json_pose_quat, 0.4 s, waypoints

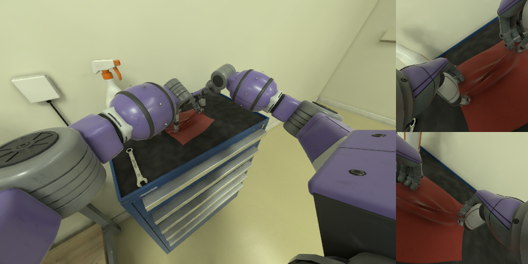R 606 -372 31, 5 1 -100, 100 6 5, 0, tips 16 45 122, 22 56 125, 4 55 124, -12 52 122. L 588 -214 15, 1 -3 -100, -100 -8 -1, 43, tips 15 -18 124, 21 -76 125, 4 -77 125, -13 -77 122. Camera 152 -48 372, 63 -44 -65, -57 -82 0
{"right": {"position": [0.606, -0.372, 0.031], "rotation": [0.017, 0.684, 0.729, 0.020], "gripper": 0.000, "thumb": [0.016, 0.045, 0.122], "index": [0.022, 0.056, 0.125], "middle": [0.004, 0.055, 0.124], "ring": [-0.012, 0.052, 0.122]}, "left": {"position": [0.588, -0.214, 0.015], "rotation": [0.007, 0.736, -0.677, 0.016], "gripper": 0.043, "thumb": [0.015, -0.018, 0.124], "index": [0.021, -0.076, 0.125], "middle": [0.004, -0.077, 0.125], "ring": [-0.013, -0.077, 0.122]}}

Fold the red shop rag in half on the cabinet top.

{"right": {"thumb": [0.017, 0.056, 0.117], "index": [0.021, 0.046, 0.121], "middle": [0.004, 0.053, 0.123]}, "left": {"position": [0.588, -0.214, 0.010], "rotation": [0.006, 0.736, -0.677, 0.016], "gripper": 0.011, "thumb": [0.017, -0.041, 0.120], "index": [0.021, -0.062, 0.123], "middle": [0.004, -0.068, 0.124], "ring": [-0.013, -0.069, 0.122]}}
